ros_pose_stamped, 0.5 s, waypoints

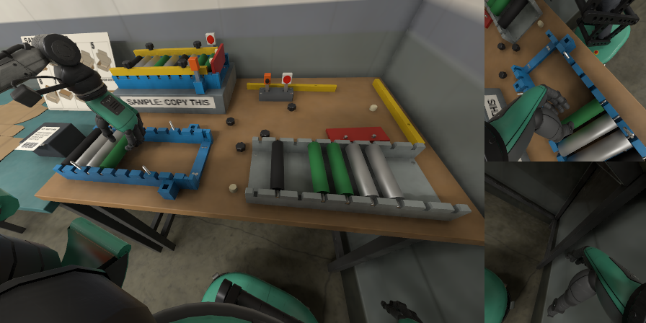R 224 -289 603, 0 0 -100, 100 0 0, 96, tips 15 -12 123, 21 106 124, 4 106 125, -13 107 122, -28 104 102. L 322 505 925, -14 50 -85, -22 83 52, 27, tips 15 -27 124, 21 -70 125, 4 -70 125, -12 -69 121, -28 -67 110. Base. Head 24 42. Camera 151 34 1242, 55 30 -78, 40 -91 -7
right_pose: {position: {x: 0.2244, y: -0.2890, z: 0.6027}, orientation: {x: -0.707, y: -0.707, z: 0.000, w: 0.000}}
right_gripper: {position: 0.0960}
right_thumb: {thumb_x: 0.0150, thumb_y: -0.0120, thumb_z: 0.1231}
right_index: {index_x: 0.0211, index_y: 0.1057, index_z: 0.1242}
right_middle: {middle_x: 0.0040, middle_y: 0.1062, middle_z: 0.1253}
right_ring: {ring_x: -0.0125, ring_y: 0.1067, ring_z: 0.1216}
right_little: {little_x: -0.0281, little_y: 0.1044, little_z: 0.1022}
left_pose: {position: {x: 0.3217, y: 0.5050, z: 0.9248}, orientation: {x: 0.126, y: -0.955, z: -0.267, w: 0.039}}
left_gripper: {position: 0.0274}
left_thumb: {thumb_x: 0.0145, thumb_y: -0.0274, thumb_z: 0.1237}
left_index: {index_x: 0.0206, index_y: -0.0697, index_z: 0.1253}
left_middle: {middle_x: 0.0043, middle_y: -0.0699, middle_z: 0.1248}
left_ring: {ring_x: -0.0124, ring_y: -0.0686, ring_z: 0.1211}
left_little: {little_x: -0.0279, little_y: -0.0672, little_z: 0.1097}
base: {forward: 0.0000, left: 0.0000, turn_left: 0.000}
head: {pan: 0.419, tilt: 0.732}

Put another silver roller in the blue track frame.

right_pose: {position: {x: 0.2245, y: -0.2890, z: 0.6027}, orientation: {x: -0.707, y: -0.707, z: 0.000, w: 0.000}}
right_thumb: {thumb_x: 0.0149, thumb_y: -0.0119, thumb_z: 0.1231}
right_index: {index_x: 0.0211, index_y: 0.1056, index_z: 0.1243}
right_middle: {middle_x: 0.0039, middle_y: 0.1062, middle_z: 0.1253}
right_ring: {ring_x: -0.0126, ring_y: 0.1067, ring_z: 0.1216}
left_pose: {position: {x: 0.3447, y: 0.4249, z: 0.9693}, orientation: {x: 0.125, y: -0.958, z: -0.255, w: 0.037}}
left_gripper: {position: 0.0338}
left_thumb: {thumb_x: 0.0154, thumb_y: -0.0222, thumb_z: 0.1247}
left_index: {index_x: 0.0204, index_y: -0.0712, index_z: 0.1253}
left_middle: {middle_x: 0.0043, middle_y: -0.0715, middle_z: 0.1248}
left_ring: {ring_x: -0.0124, ring_y: -0.0712, ring_z: 0.1211}
left_little: {little_x: -0.0279, little_y: -0.0745, little_z: 0.1097}
head: {pan: 0.417, tilt: 0.731}
